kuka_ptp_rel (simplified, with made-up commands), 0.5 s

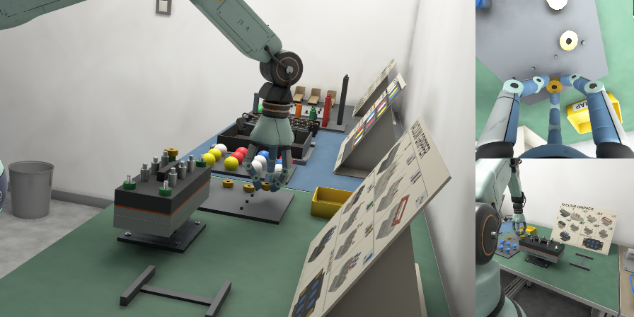R joints -18 51 70 -3 52 -1, 575 200 50, 0 0 -100, 93 36 0, 21, tips 0 -18 146, 15 9 146, -16 10 146. Torso joints 275. Base. Camera 529 -1017 401, -2 97 -24, 99 4 10

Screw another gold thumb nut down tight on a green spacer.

PTP_REL {A1 7.20, A2 -14.33, A3 18.27, A4 1.14, A5 -3.96, A6 -41.51}
GRIP(5.7)
SET_thumb({thumb_x 0.0, thumb_y 3.7, thumb_z -2.1})
SET_index({index_x -3.7, index_y -3.2, index_z -3.2})
SET_middle({middle_x 4.2, middle_y -3.0, middle_z -2.4})
